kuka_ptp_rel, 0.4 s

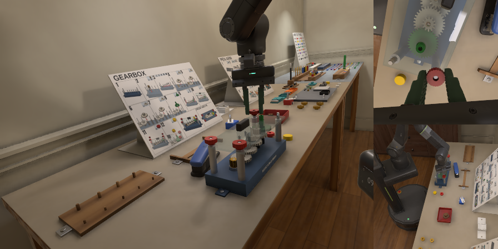R joints 42 35 99 0 45 56, 336 -335 117, 0 0 -100, 99 -14 0, 26. Torso joints 471. Base. Camera 437 336 287, 14 -95 -28, -99 -11 -12

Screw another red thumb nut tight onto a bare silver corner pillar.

PTP_REL {A1 0.05, A2 0.03, A3 -0.07, A4 0.21, A5 0.01, A6 50.85}
GRIP(16.1)
